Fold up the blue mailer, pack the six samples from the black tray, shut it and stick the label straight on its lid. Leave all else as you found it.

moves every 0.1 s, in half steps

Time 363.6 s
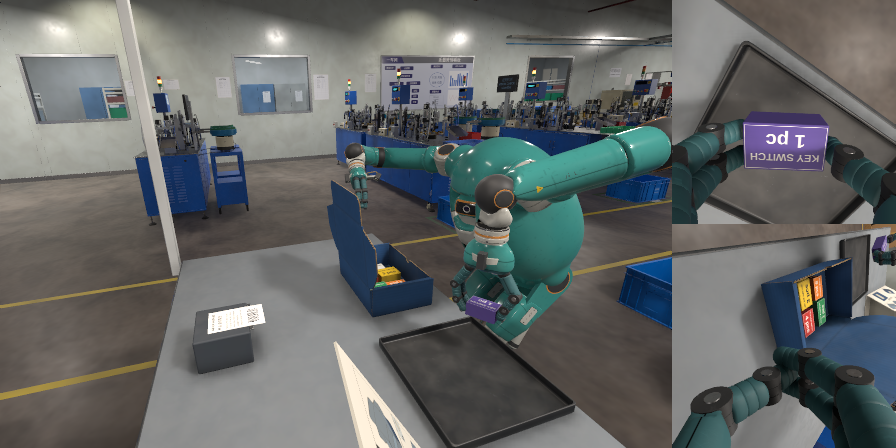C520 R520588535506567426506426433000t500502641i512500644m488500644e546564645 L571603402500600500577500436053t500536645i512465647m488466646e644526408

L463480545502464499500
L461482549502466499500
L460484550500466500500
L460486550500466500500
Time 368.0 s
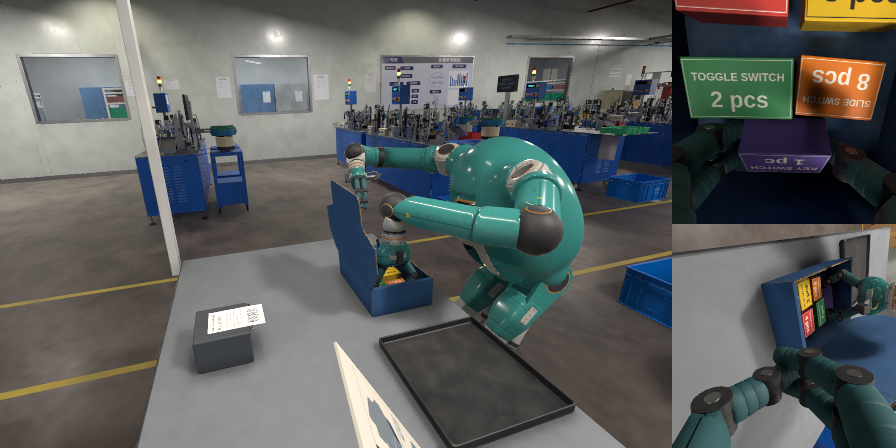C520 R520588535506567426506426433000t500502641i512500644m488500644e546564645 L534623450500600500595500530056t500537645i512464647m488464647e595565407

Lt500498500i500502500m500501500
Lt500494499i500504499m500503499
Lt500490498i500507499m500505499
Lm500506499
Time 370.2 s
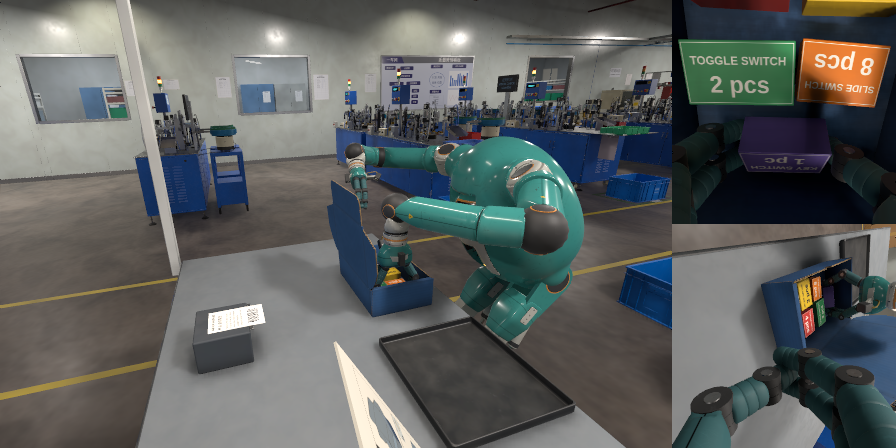C520 R520588535506567426506426433000t500502641i512500644m488500644e546564645 L535623448500600500595500530055t500537646i512465647m488465646e597564406

Lt500503500i500497500m500497500
Lt500504500i500496500m500496500
Lt500505500i500496500m500496500
Lt500503500
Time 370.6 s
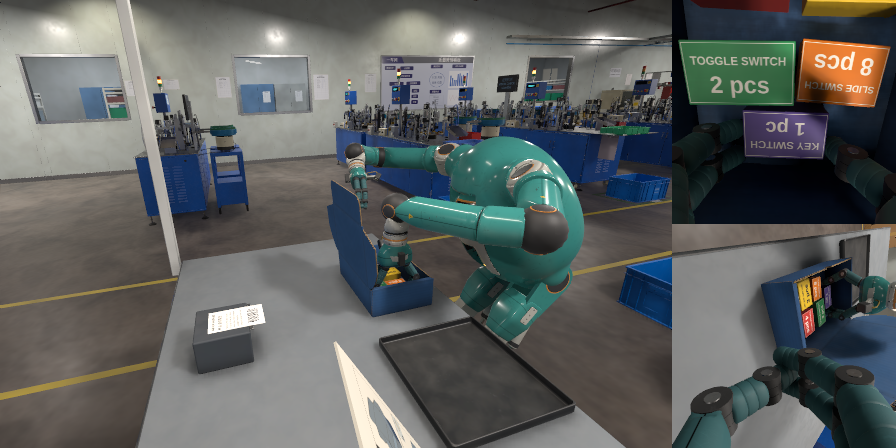C520 R520588535506567426506426433000t500502641i512500644m488500644e546564645 L535623448500600500595500530062t500540646i512461647m488461646e597564406

Lm500498500
hold
Lm500499500
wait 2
L500484500
L500466500
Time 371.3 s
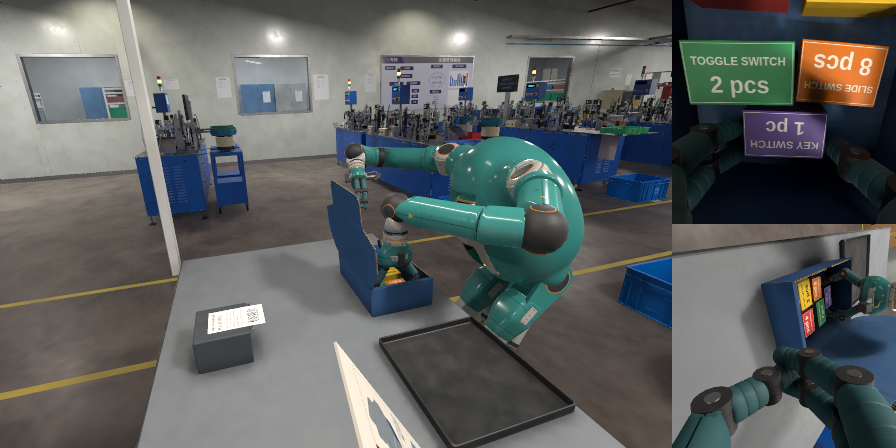C520 R520588535506567426506426433000t500502641i512500644m488500644e546564645 L535622448500600500595500530065t500542646i512460647m488460646e597564406

L501446502
L501432502
L501424504
L502424509t500499500i500501500m500501500
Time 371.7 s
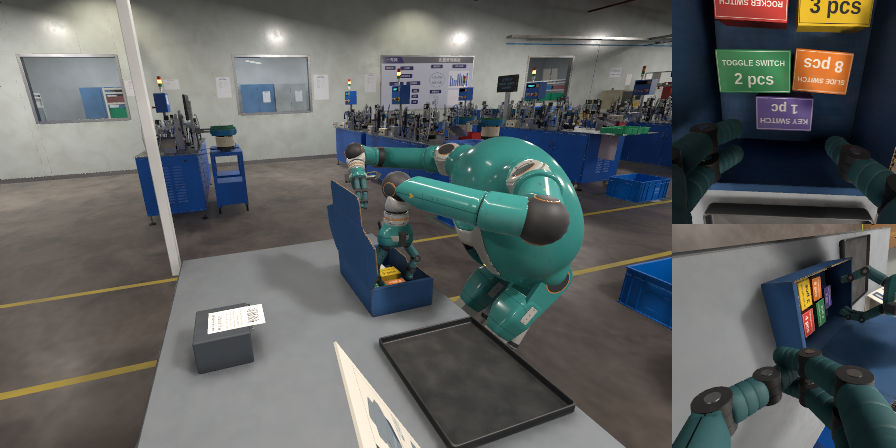C520 R520588535506567426506426433000t500502641i512500644m488500644e546564645 L535608449499600500595501530065t500542646i512459647m488460646e596559406

L501424512498500504500t500496500i500503500m500503500
L498424514496500508500t500497500
L495426516495500514500t500495500i500505500m500505500
L492428516496502518500t500498500i500502500m500502500e496468505
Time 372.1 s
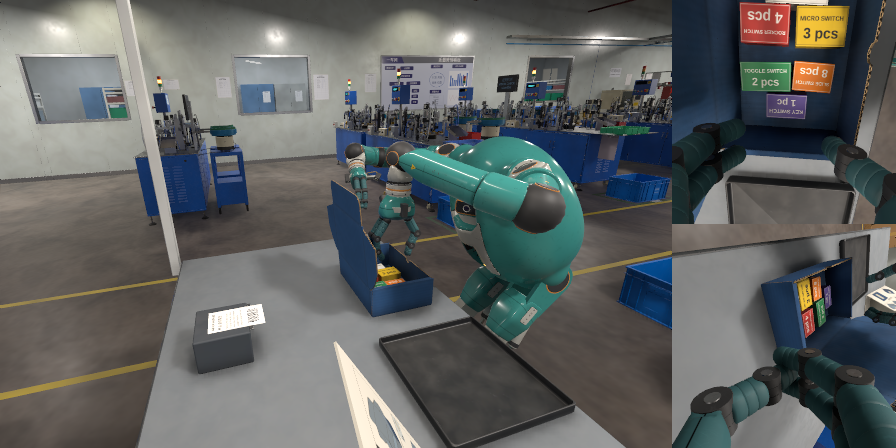C520 R520588535506567426506426433000t500502641i512500644m488500644e546564645 L535593451495600498595505530060t500539646i512462647m488462646e594553407

L488428517496502521500t500494499i500505499m500505500e495468506
L485430516493500520500t500495500i500505500m500505500e489474508
L486446515495500516500t500495500i500505500m500505500e487480510
L488462511497500512500t500495500i500505500m500505500e493480508
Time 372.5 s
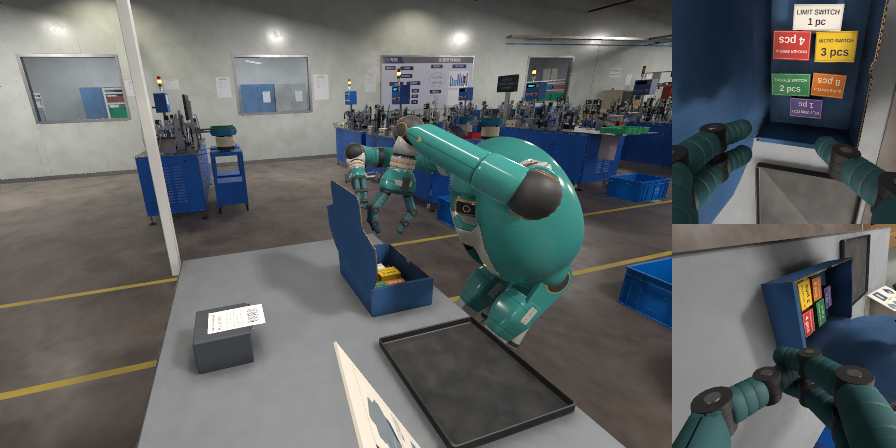C520 R520587535506567426506426433000t500502641i512500644m488500644e546564645 L532577455479598494593522528048t500533645i512467646m488467647e593547409

Re501496502 L494480505t500499500i500501500m500501500e498486504
Lt500496500i500503500m500503500e498496501
Lt500498500m500503500
Lt500497500m500502500
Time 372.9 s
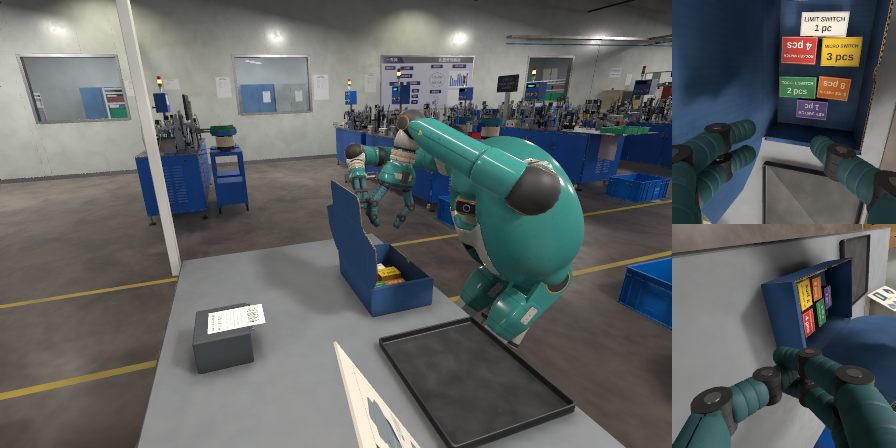C520 R520588535506567426506426434000t500502641i512500644m488500644e546563645 L531574456477597493593525528042t500529645i512470646m488470647e592546410

Lt500500501m500502500
Lt500501500i500501500m500501500
R500502500 L498502501t500501500
Le504492499
R500502500e503498500 L500504500e509484498
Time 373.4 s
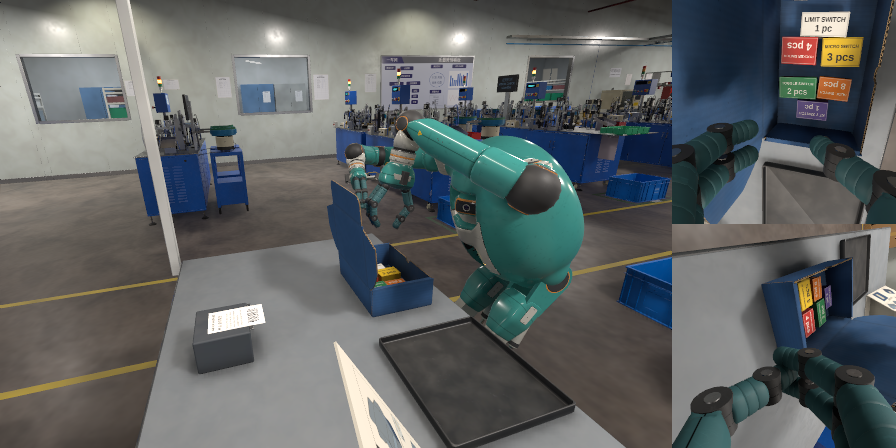C520 R520588535506567426506426433000t500502641i512500644m488500644e546563645 L530575456476597493593525528040t500529646i512472646m488472647e592545410

R500502500e506492498 Le510480497
R500504500e509484498 Le512478499
Re512476499 L498502501e513470500
R500506500e513476498 Le513470500
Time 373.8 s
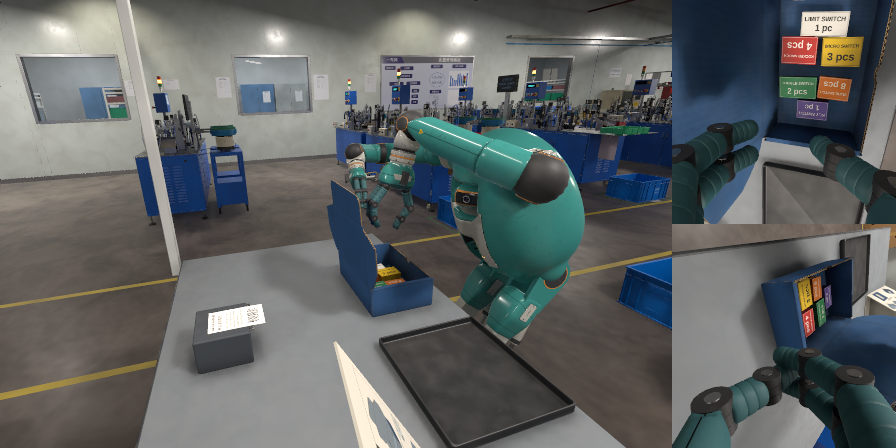C520 R520588535506567426506426434000t500502641i512500644m488500644e548560645 L531575456477597493593524528040t500529646i512472646m488472647e595540409

Re515474496 Le514468502
Re515474496 Le515468504
Re515474494 L500502500e515470504
R501500502e515478494 L502500499e514472505
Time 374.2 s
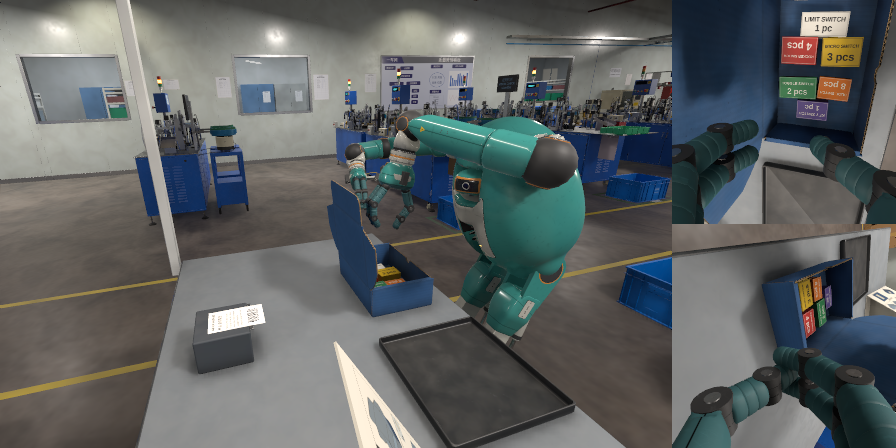C520 R520588535506567426506426434000t500502641i512500644m488500644e551554644 L531575456477597493593524528040t500529646i512472646m488472647e598533410

Re514480495 L502498499e512476506
R500500500e511486494 L500500500e508484504
Re506490495 L500498500e505488504
hold
